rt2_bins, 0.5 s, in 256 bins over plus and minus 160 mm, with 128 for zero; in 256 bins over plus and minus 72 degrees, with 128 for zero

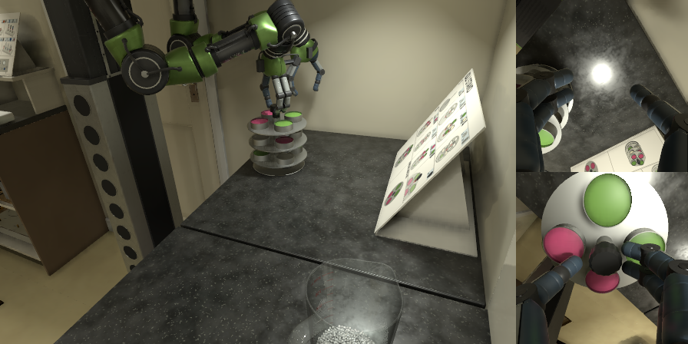R 386 106 1048, 0 0 -100, 81 -59 0, 42, tips 0 -30 145, 12 29 146, -12 29 146. L 411 300 1045, 0 0 -100, 71 70 0, 60, tips 0 39 145, 12 -38 146, -12 -38 147. Base. Camera 771 -762 1353, -41 78 -48, 90 43 -7

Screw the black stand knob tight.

0 128 128 127 128 128 129 191 128 133 128 128 124 128 128 123 128 128 128 128 128 128 128 132 128 128 128 128 128 128 128 128 128 128 128 128
